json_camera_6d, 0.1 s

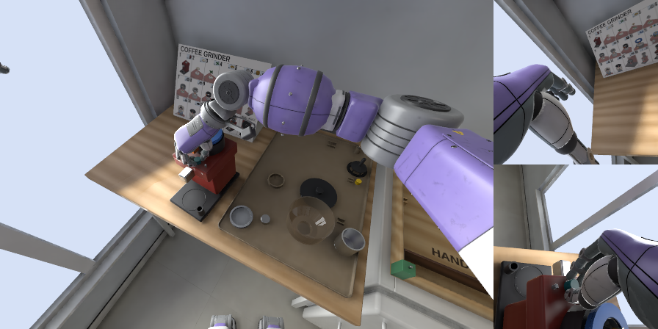R -131 -15 518, -10 44 89, -92 30 -25, 10, tips 14 34 124, 23 60 125, 6 59 125, -10 43 56. L -441 -123 309, 0 55 83, -3 83 -55, 96, tips 15 12 123, 21 -106 124, 4 -106 125, -13 -107 122. Base. Head 1 51. Camera 580, 0 -63 -78
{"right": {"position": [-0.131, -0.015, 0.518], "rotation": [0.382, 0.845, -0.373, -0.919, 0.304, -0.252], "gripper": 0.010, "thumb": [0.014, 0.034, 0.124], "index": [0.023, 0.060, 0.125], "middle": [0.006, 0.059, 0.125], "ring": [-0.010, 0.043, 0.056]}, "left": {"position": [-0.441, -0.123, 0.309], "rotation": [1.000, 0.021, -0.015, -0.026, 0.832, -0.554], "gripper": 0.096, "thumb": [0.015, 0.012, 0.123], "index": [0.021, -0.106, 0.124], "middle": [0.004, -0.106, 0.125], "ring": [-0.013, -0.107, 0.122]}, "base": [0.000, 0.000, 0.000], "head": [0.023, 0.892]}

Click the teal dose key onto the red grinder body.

{"right": {"position": [-0.131, -0.015, 0.518], "rotation": [0.382, 0.845, -0.373, -0.919, 0.304, -0.252], "gripper": 0.000, "thumb": [0.016, 0.045, 0.121], "index": [0.023, 0.056, 0.124], "middle": [0.006, 0.053, 0.123], "ring": [-0.010, 0.042, 0.056]}, "left": {"position": [-0.441, -0.124, 0.307], "rotation": [1.000, 0.021, -0.015, -0.026, 0.837, -0.547], "gripper": 0.096, "thumb": [0.015, 0.012, 0.123], "index": [0.021, -0.106, 0.124], "middle": [0.004, -0.106, 0.125], "ring": [-0.013, -0.107, 0.122]}, "base": [0.000, 0.000, 0.000], "head": [0.023, 0.892]}
